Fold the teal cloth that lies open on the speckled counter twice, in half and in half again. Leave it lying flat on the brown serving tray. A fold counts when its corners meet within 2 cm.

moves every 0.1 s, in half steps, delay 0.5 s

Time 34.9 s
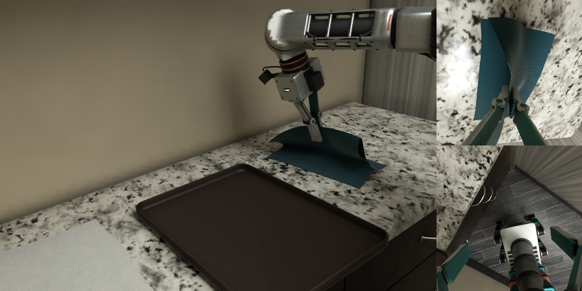C523 R650556418500600500599500485144e729486391 L553595479535593509569467564003e599530424

L447508412502508501500
L441506420503506502500
L435504428503506502500
L433504434502504504500
L431502439502504504500
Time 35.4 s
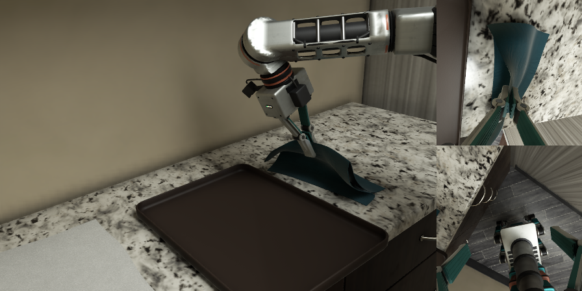C523 R650556418500600500599500485144e729486391 L544595456541591512572460557003e597528424

L432502444502502504500
L436504446502502504500
L438508446503500505500
L440510447503500505500
L443514447505500504500
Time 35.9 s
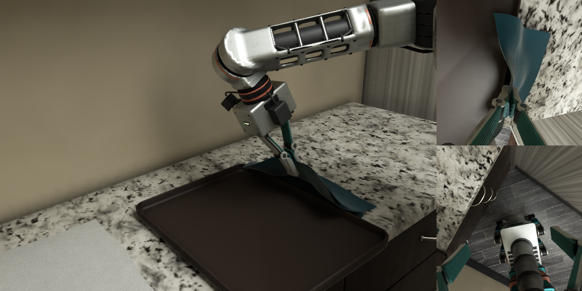C523 R649556418500600500599500485144e729486391 L530597439540591512575460553003e586523426

L444516448505500504500
L446520449506498505500e440510498
L449522449506498505500e443516498
L452524449509498505500
L452526449509496505500
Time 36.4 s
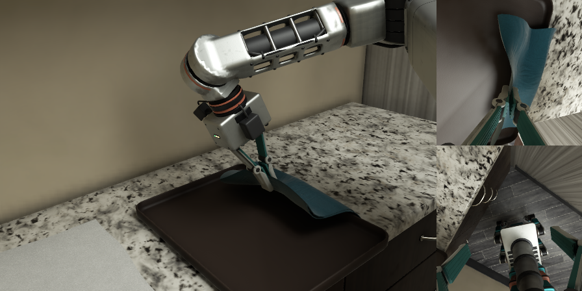C523 R650556418500600500599500485144e729486391 L516598428537592515576461551003e572521427

L453528450508496503500
L457526455506496505500
L468520467505498504500
L482510481
L493504492
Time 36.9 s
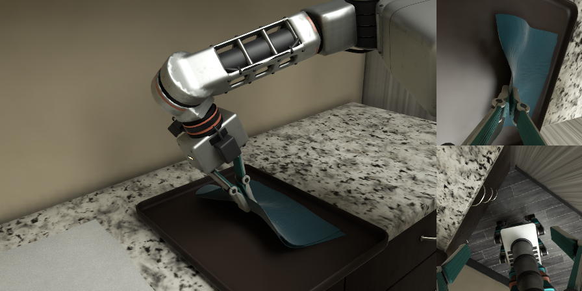C523 R650555418500600500599500485144e729486391 L505603417535591520577460550003e559523426

hold
hold
L498494499500500500533
L498488499
L498488499
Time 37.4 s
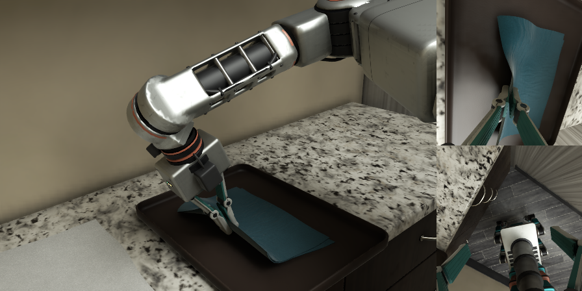C523 R649556418500600500599500485144e729486391 L497607409533591524576459550003e551524425

L497492498499500502500
L480498487494500508500
L463498476486500517500
L454480468476500530500
L457456471470498538505
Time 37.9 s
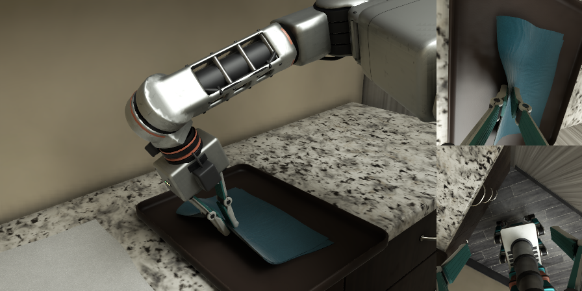C523 R650555418500600500599500485144e729486391 L497606409532591524576459550031e550523425

L477432484469488539500
L497424498471474533516e596548515
L514440511477452523500e585552509
L525466520486434512512e563556504
L531488522493424505500
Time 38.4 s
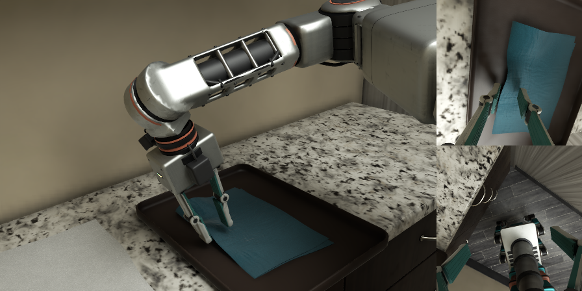C523 R649556418500600500599500485144e729486391 L489601404515598511581481555038e556528426

L534500522497420500511
L535502523500420500500
L534506525500420500512
L535508523500420500500
L534508525501420498511
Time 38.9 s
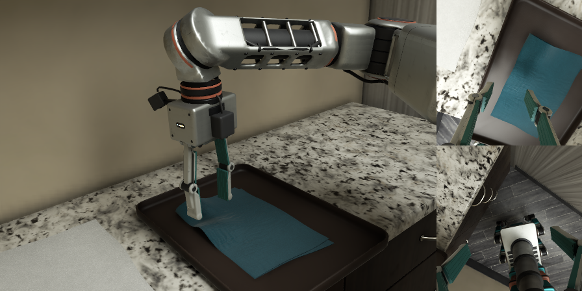C523 R650556418500600500599500485144e729486391 L492591406500600500558500581064e573539428

L533506523501420498500
L533508523501420498512
L533508523501420498500e530524491
L532510521501426498500e530518491
L523506516501448498500
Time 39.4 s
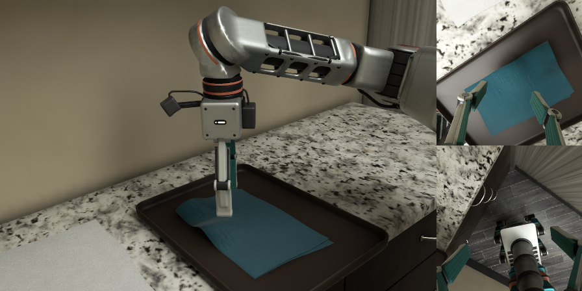C523 R649555418500600500599500485144e729486391 L500592411499600500501500600097e580551427

hold
hold
hold
hold
hold
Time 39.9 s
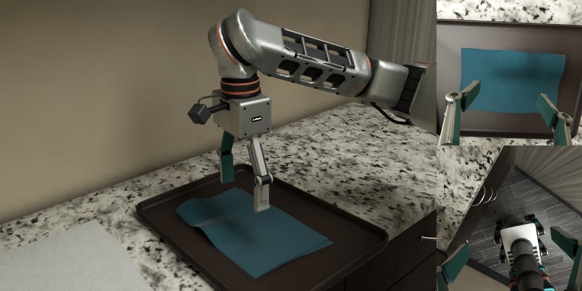C523 R650555418500600500599500485144e729486391 L507594415500600500448500585109e586557425

Le505482504
Le511466506
Le517450508
Le515446507
L500514500e515460504
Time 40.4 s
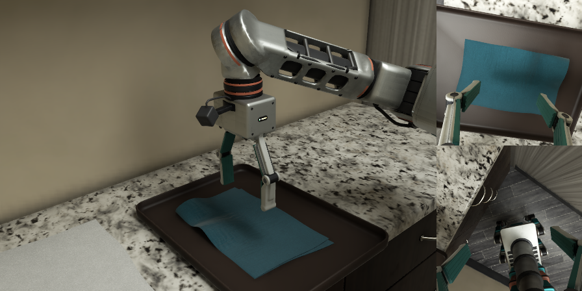C523 R650556418500600500599500485144e729486391 L507594416500600500445500583109e586557424

L500540503499498502500e512500497
L502564504499496502500e513530493
L502578504e512538492
L500574503500496500500e512524494
L502564501e508512496
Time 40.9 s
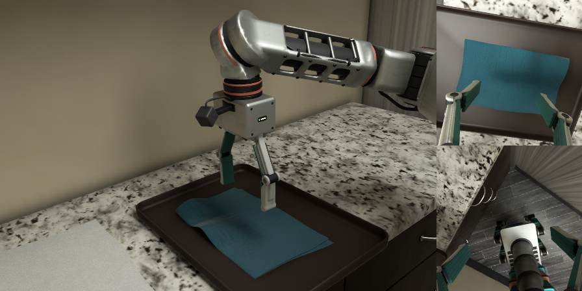C523 R650555418500600500599500485144e729486391 L507594416500600501445500583109e588548426

L500544500e507504498
L500524500e506502499
L500510500e503500500
L500510500500500500497
L499510502500500500508
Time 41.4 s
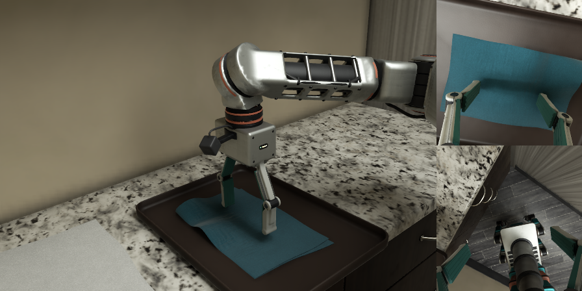C523 R649555418500600500599500485144e729486391 L507609416501600500443500582109e591553425

hold
hold
hold
L500510500
hold
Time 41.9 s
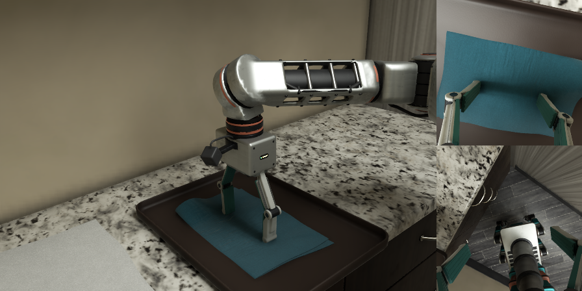C523 R650555418500600500599500485144e729486391 L507611416500600500443500582108e591551425

hold
L500506500499500502490
L500502500499500502490
L500500500500500500490
L500500500500500500490
L499502502500500500490
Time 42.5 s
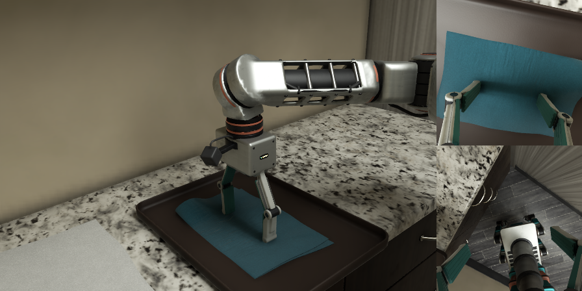C523 R650555418500600500599500485144e729486391 L507611416500600500443500582109e591551425

L500502503500500500490
L500502503500500500490
L500502500500500500490
L500504500500500500490
L500504500500500500490
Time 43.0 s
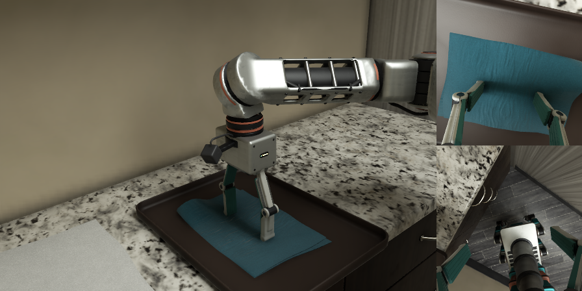C523 R650555418500600500599500485144e729486391 L507610416500600500443500582091e591551425

L500504500500500500490
L499504502500500500490
L499504502500500500490
L500504500500500500490
L500506500500500500490
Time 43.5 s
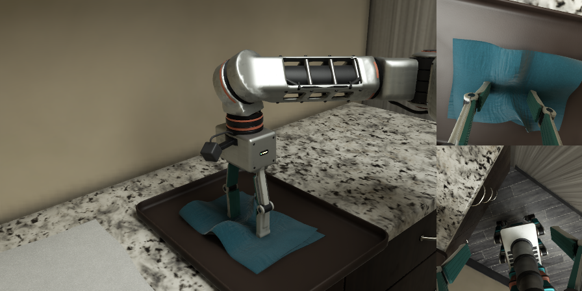C523 R650555418500600500599500485144e729486391 L507609416500600500443500582069e591550425

L500506500500500500490
hold
L500506500500500500497
hold
L502506501502500501490
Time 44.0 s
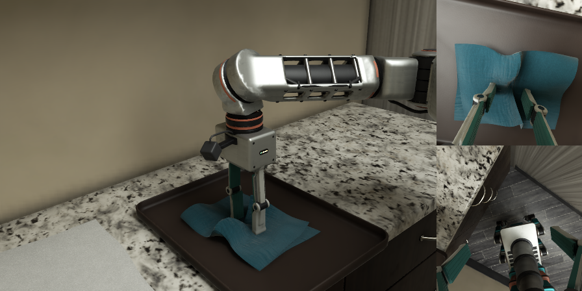C523 R650555418500600500599500485144e729486391 L507609416500600500443500582045e591550425

L500506503500500500490
L499506502500500500496
L499506502
hold
L500506500500500500490
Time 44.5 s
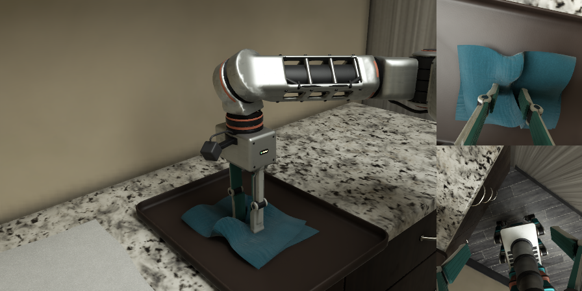C523 R650555418500600500599500485144e729486391 L507609416500600500443500582031e591550425

L500506500500500500490
L500506500500500500495
hold
hold
hold
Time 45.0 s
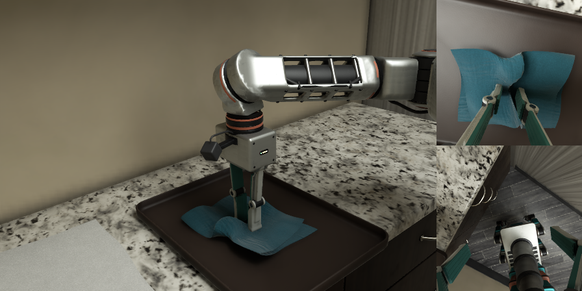C523 R650555418500600500599500485144e729486391 L507609416500600500443500582018e591550425

hold
hold
L500506500500500500493
L500506500500500500493
hold
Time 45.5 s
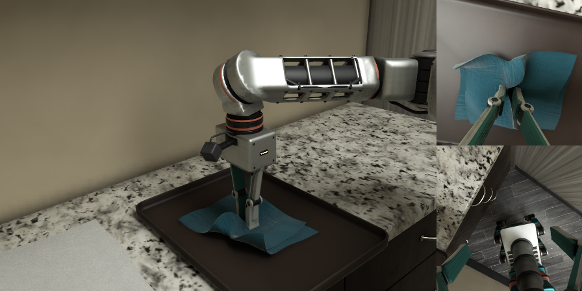C523 R650555418500600500599500485144e729486391 L507609416500600500442500582014e591550425

hold
hold
hold
hold
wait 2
L500504500500502500511
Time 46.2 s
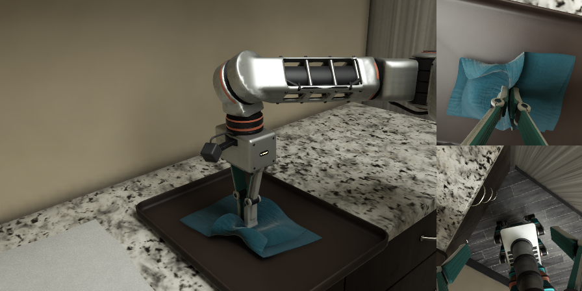C523 R650555418500600500599500485144e729486391 L507609417500600500442500582005e591550425

L500502500500502500524
hold
hold
hold
L502504501498500499513
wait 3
L501506498500500500513
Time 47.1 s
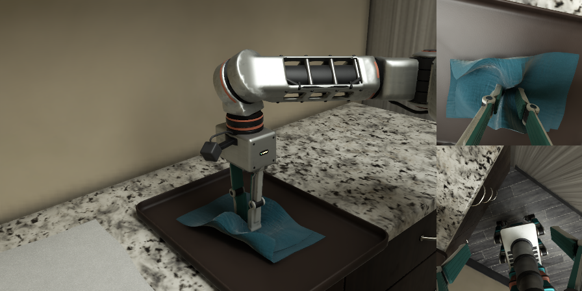C523 R650555418500600500599500485144e729486391 L507609417500600500443499582029e591550425

hold
hold
L500506500
hold
hold
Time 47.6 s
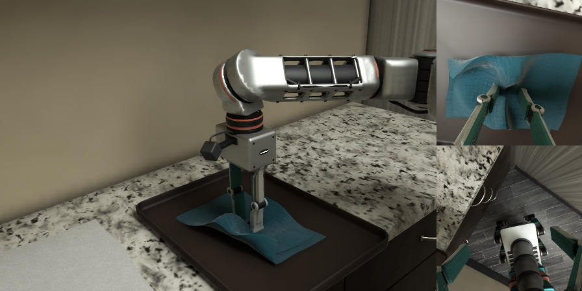C523 R650555418500600500599500485144e729486391 L507609417500600500443500582054e591550425

L500506500500500500506
hold
hold
hold
L500506500500500500505
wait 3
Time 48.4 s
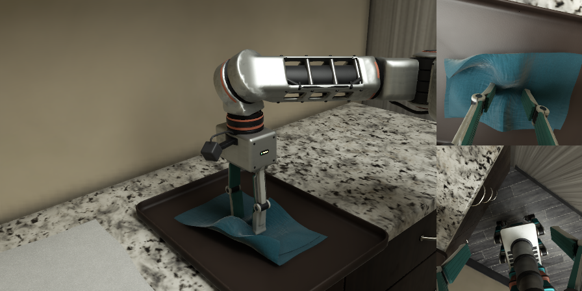C523 R650555418500600500599500485144e729486391 L507609417500600500443500582060e591550425

L500506500500500500505
hold
hold
hold
hold
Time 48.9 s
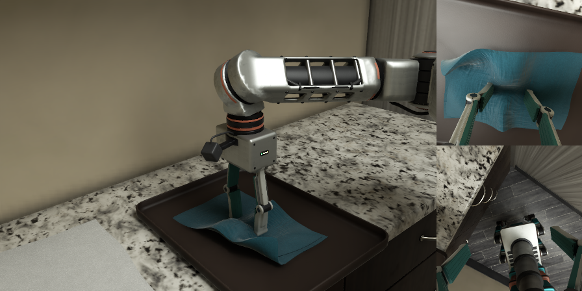C523 R650555418500600500599500485144e729486391 L507609417499600500443500582066e591551425

hold
L501494498
L501482498
L500464500
L500452500
L500450500
L500456500
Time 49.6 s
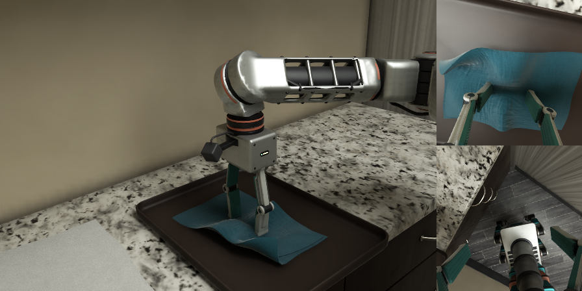C523 R650555418500600500599500485144e729486391 L507609417499600500443499582071e591551425

L500472500
L500486500498500499500
hold
hold
hold
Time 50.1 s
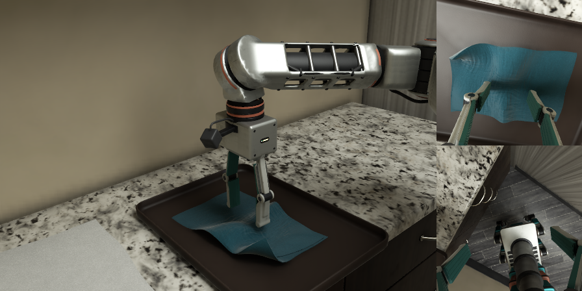C523 R650555418500600500599500485144e729486391 L507600416499600500443499582073e591543426

L511506512500500500508
L523510523500500500513
L530512529
L529510528
L521508519
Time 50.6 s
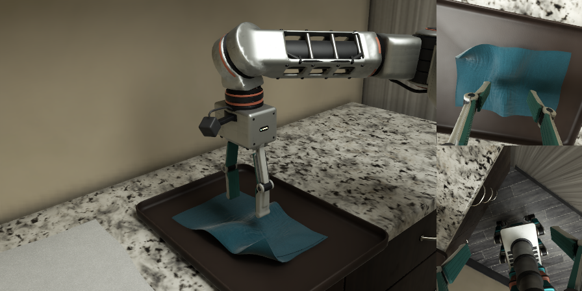C523 R649556418500600500599500485144e729486391 L507599417500600500443500582073e591541426

hold
hold
hold
hold
L498516499e497496500
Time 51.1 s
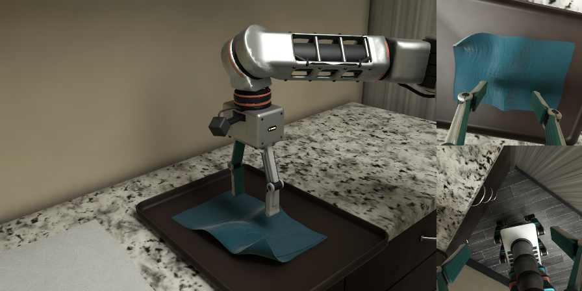C523 R650555418500600500599500485144e729486391 L513601421500600500443500582086e597544424

L498532496e497494500
L498540496e500496500
L500536497500500500496
L500524500
L500516500
hold
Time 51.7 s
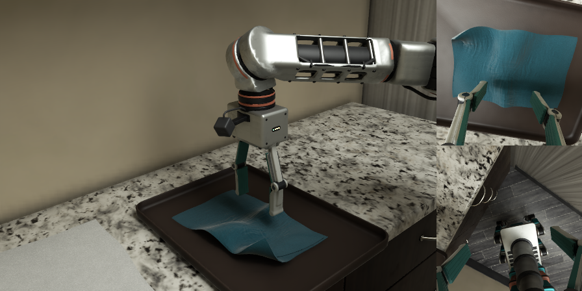C523 R650555418500600500599500485144e729486391 L513603422500600500443500582086e597544424

hold
hold
L500500500500500500493
hold
L500500500500500500493
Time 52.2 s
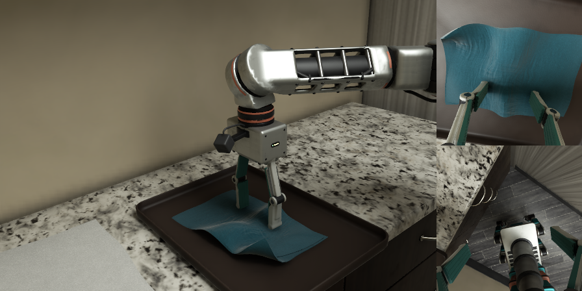C523 R650556418500600500599500485144e729486391 L513608421500600500443500582082e597546424

L500498500
L500498500500500500492
L500496500
L500498500500500500495
L500496500
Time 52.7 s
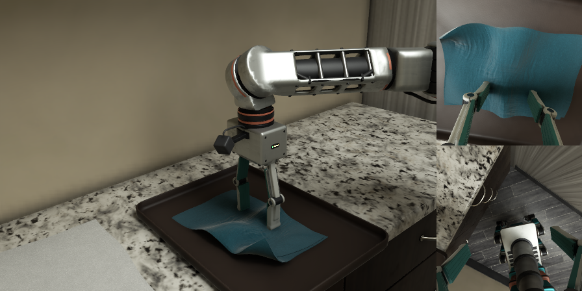C523 R649555418500600500599500485144e729486391 L513609421500600500443500582068e597546424

L500496500500500500493
hold
L500498500
hold
hold
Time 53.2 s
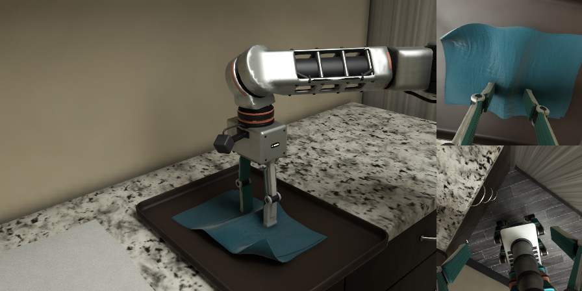C523 R650555418500600500599500485144e729486391 L513608421500600500443500582055e597545424

L500500500500500500496
hold
L500500500500500500496
hold
hold
hold
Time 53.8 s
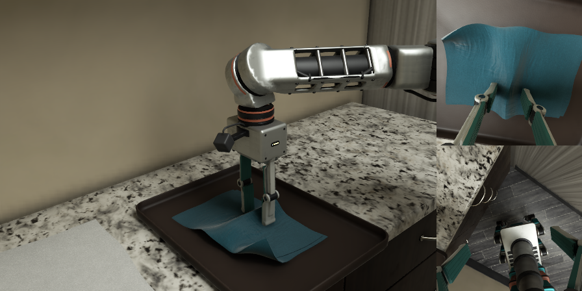C523 R649556418500600500599500485144e729486391 L513608421500600500443500582044e597545424

L500500500500500500496
hold
hold
hold
hold
hold
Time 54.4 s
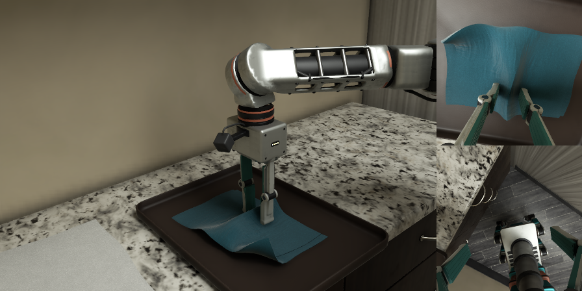C523 R649556418500600500599500485144e729486391 L513608421500600500443500582036e597545424

L498488499500500500534
L495474496500500500540
L486458486500498500540
L472450475500498500540
L448458459500494500536e448452514
L431474445500490500526
L423490439500488500500
L427494441500488500500
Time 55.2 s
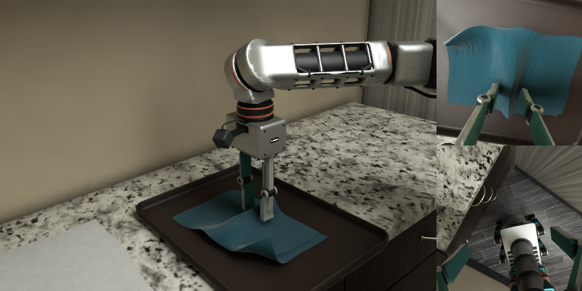C523 R650556418500600500599500485144e729486391 L512604420500600500443500582064e596542425

L437496450500492500500
L452498461500492500500
L472500478
L487500490499498502503
L497500498
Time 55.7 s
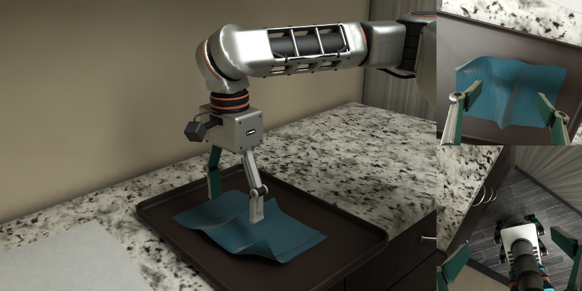C523 R649555418500600500599500485144e729487391 L498598410500600500437500578102e580534428

hold
hold
hold
hold
L497518498500500500491
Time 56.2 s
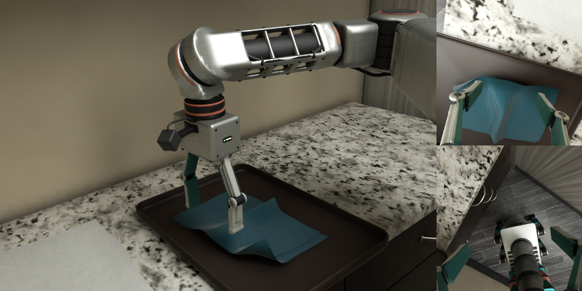C523 R649556418500600500599500485144e729487391 L492598405500600500435500576105e573534428

L495536493500500500486
L493548492
L495548496
L498542499
L502534501
L502526501
